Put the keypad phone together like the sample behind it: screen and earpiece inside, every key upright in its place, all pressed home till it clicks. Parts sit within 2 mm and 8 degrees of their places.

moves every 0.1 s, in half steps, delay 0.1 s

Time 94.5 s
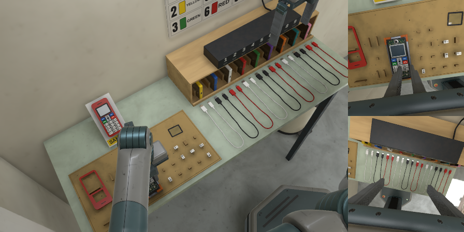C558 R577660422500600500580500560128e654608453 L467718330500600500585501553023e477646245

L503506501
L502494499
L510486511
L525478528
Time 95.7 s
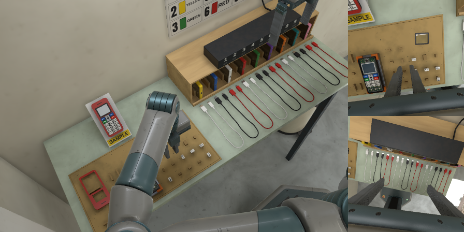C558 R576660422500600500580500560128e654608453 L485717355500600499585501553023e470642274

L515528517
L504520505
hold
hold
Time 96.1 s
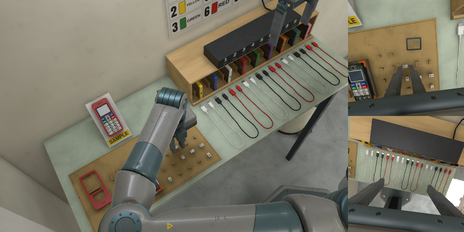C558 R576660422500600500580500560128e654608453 L488722358500600499585500553023e470644276

hold
hold
L502498499501500502496
hold
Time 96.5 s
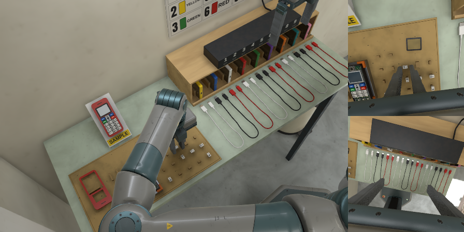C558 R576660422500600500580500560128e654608453 L488723359500600500585500553022e470644276

L502498499500500500496
L502498499500500500500
L503496501500500500496
L503488501
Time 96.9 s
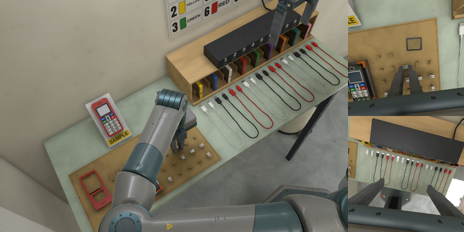C558 R576660422500600500580500560128e654608453 L487723359500600500585500553013e470644276

L501474497
L491460482
L476450460
L459460433
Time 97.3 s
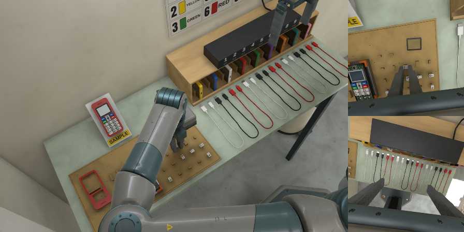C558 R576660422500600500580500560128e654608453 L487719358500600500585500553014e470643273

L443474410
L432488391
L424494379e528514380
L420498377e534512386
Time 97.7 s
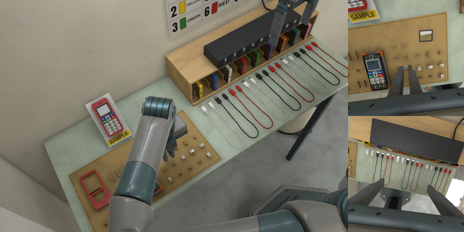C558 R576660422500600500580500560128e654608453 L477715344500600500585500553014e473644256

L424500381
L438504399
L451504422
L469506450
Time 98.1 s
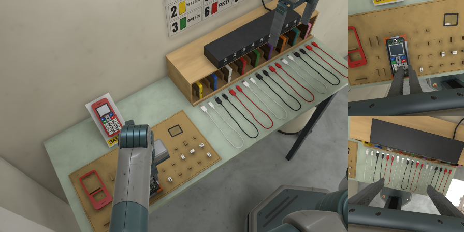C558 R576660422500600500580500560128e654608453 L466715326500600500585500553014e479646240

hold
hold
hold
hold
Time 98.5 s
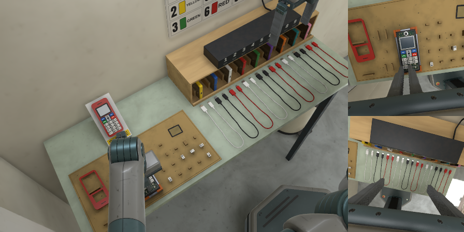C558 R576660422500600500580500560128e654608453 L463716322500600500585500553014e480647238

hold
L504502498
L504506500
L504510500
L504510500
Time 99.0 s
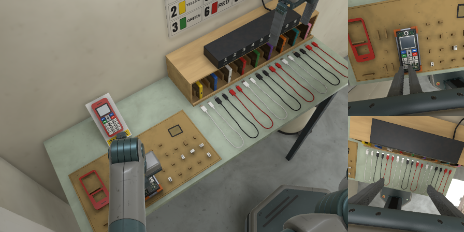C558 R576660422500600500580500560128e654608453 L463717322500600500585500553014e480647238

hold
hold
hold
hold
L504498498500500500514
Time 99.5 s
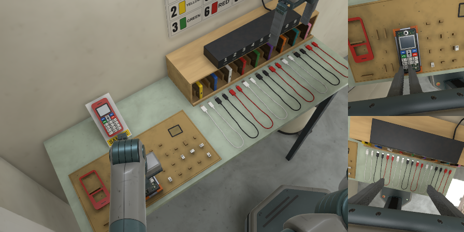C558 R576660422500600500580500560128e654608453 L463718322500600500585500553014e480647238

L504498498500500500509
hold
hold
L503496501
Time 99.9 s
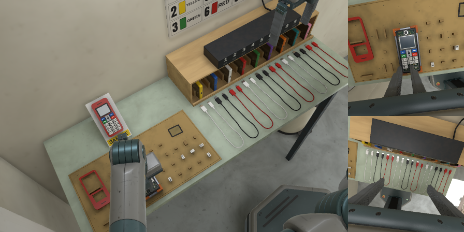C558 R576660422500600500580500560128e654608453 L463718321500600500585500553023e480647238

L503490501
L504484505
L514484511
L521488516
L520500515
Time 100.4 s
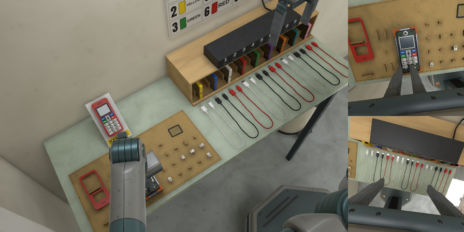C558 R576660422500600500580500560128e654608453 L464717322500600500585500553023e479647239

L513510509
L509516505
L505516502
L504512500
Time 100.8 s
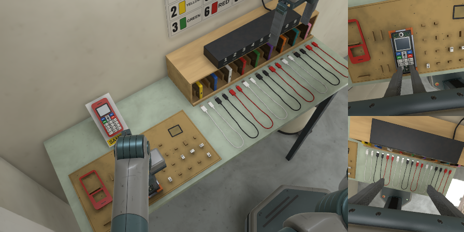C558 R576660422500600500580500560128e654608453 L466718324499600500585501553023e479647240

hold
L503500501
L504490500499498498500
L517482507499488498500
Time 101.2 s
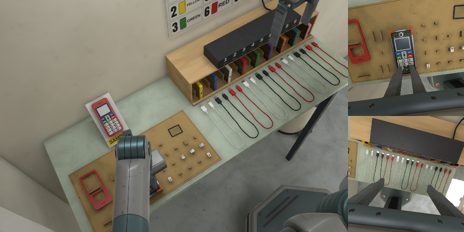C558 R577660422500600500580500560128e654608453 L466718324499600500585501553023e479647240

L532476516500474500500
L554478529500454500500
L573486540500436500500e484488541
L590494552500420500500e479486557
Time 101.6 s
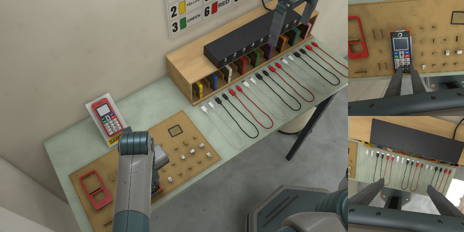C558 R576660422500600500580500560128e654608453 L470715327500600500576500565023e478646243

L603498561500408500500e475484568
L612500566500400500500e473484582
L615498567500396500500e473482591
L616498566500396500500
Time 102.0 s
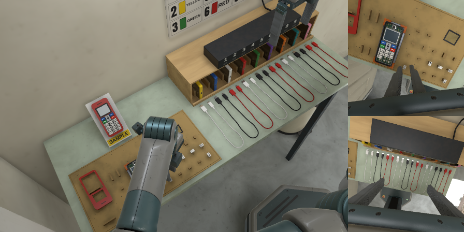C558 R576660422500600500580500560128e654608453 L486715336499600499536501593023e474644254

L618498565502396499500
L615500562502400499500
L607502559502406499500
L591512549500420500500
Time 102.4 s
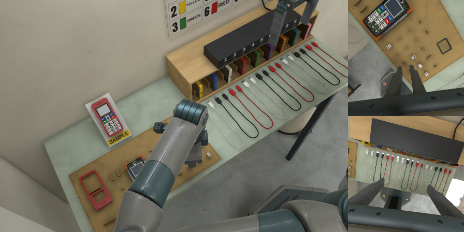C558 R576660422500600500580500560128e654608453 L503716346499600500481500598023e470642271

L573526540500436500500
L551534527502456499500
L531536514502474499500e498512537
L515528504
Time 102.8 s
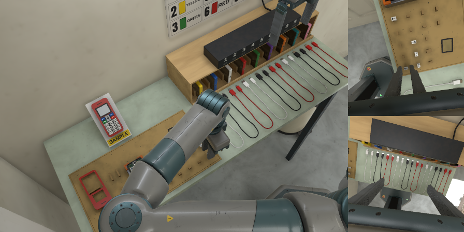C558 R576660422500600500580500560128e654608453 L514719353499600500450500587023e470643282

L506520499
hold
hold
hold
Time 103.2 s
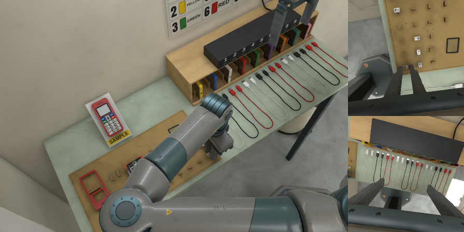C558 R576660422500600500580500560128e654607453 L515723353499600500447500585023e469644283

hold
L503498501500500500496
hold
L503498501500500500496
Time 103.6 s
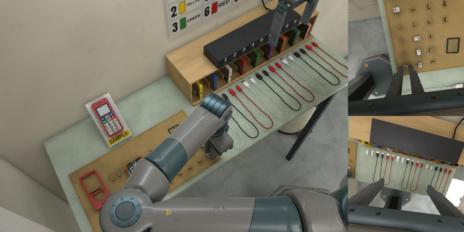C558 R576660422500600500580500560128e654607453 L515723353500600500447500585019e469644283

hold
L504496498500500500496
L504484498
L500472496500504500500
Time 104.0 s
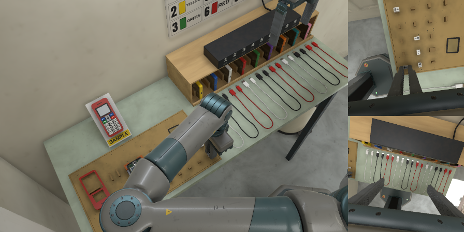C558 R576660422500600500580500560128e654607453 L515723353500600500447500585013e469643283

L488456490500514500500
L473450482500528500500
L452458470500548500500
L433472459500566500500
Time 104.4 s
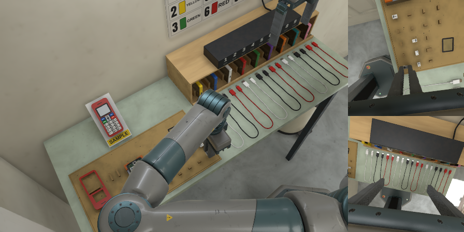C558 R577660422500600500580500560128e654607453 L512716351500600500458500591013e470641277

L419486448498584501500
L408492443498596501500e514506404
L401496437498604501500e517506398
L397498434500608500500
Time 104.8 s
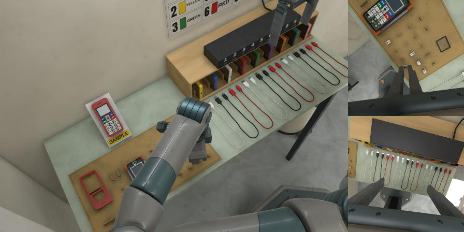C558 R576660422500600500580500560128e654607453 L498714343500600500505500600013e472642262

L394498433501608502500
L394500433501608502500
L399498438501600502500
L409498444499592503500
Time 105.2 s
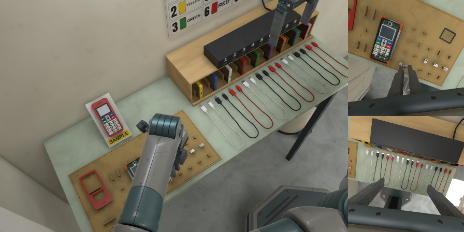C558 R576660422500600500580500560128e654607453 L481715333500600500558500581013e476644247

L424502454499576503500
L443506465499558503500
L465508479498536501500
L483506488
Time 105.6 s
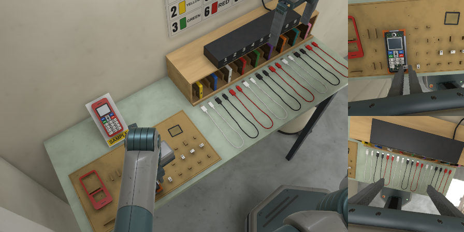C558 R576660422500600500580500560128e654607453 L471716327500600500583500556013e478646242

L496504495500508500500
L501500497
hold
hold
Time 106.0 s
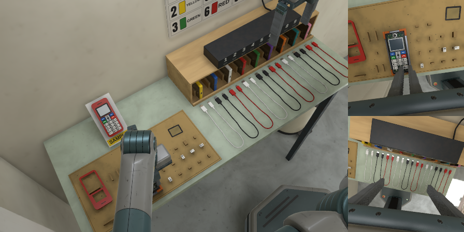C558 R576660422500600500580500560128e654607453 L470716326500600500585500553013e478646241

hold
L503502501
L502508499
L502512499
L504512498
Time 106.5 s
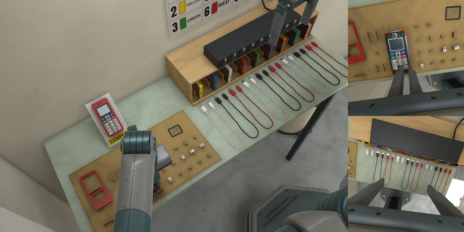C558 R576660422500600500580500560128e654607453 L470717326500600500585500553013e478646241

hold
hold
hold
hold
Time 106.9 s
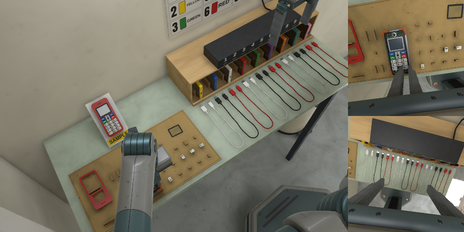C558 R576660422500600500580500560128e654607453 L470719326500600500585500553013e478646241

L503498501500500500514
L503498501500500500509
hold
hold
L502494499
